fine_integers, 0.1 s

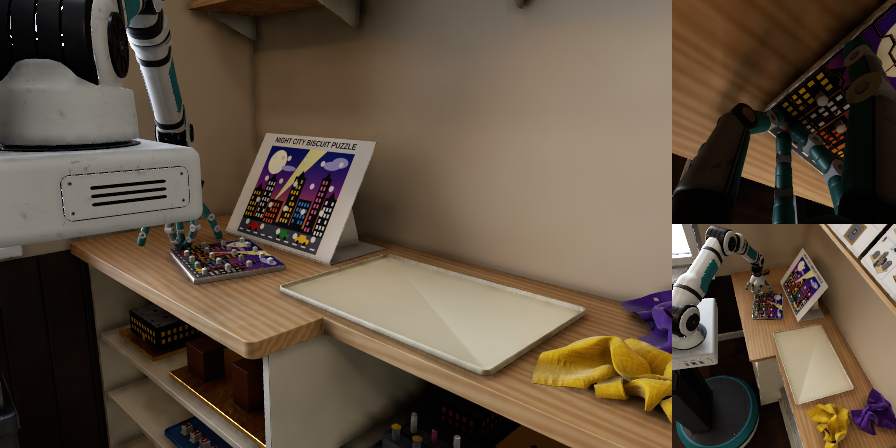R 399 551 36, 0 0 -100, -29 -96 0, 13, tips 0 -14 146, 89 -29 145, 9 11 146, -9 11 146, -90 -29 145. Base. Camera -81 -649 371, 60 77 -23, 79 -62 0
39890,55116,3594,31060,-4631,-3,1266,0,-1447,14567,8929,-2922,14543,864,1143,14605,-859,1130,14593,-8967,-2898,14528,0,0,0

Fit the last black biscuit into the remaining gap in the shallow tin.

40096,54540,6855,31053,-4631,-9,2301,0,-1932,14577,10251,-3329,13733,1133,1561,14611,-1124,1568,14604,-10439,-3354,13568,0,1,1
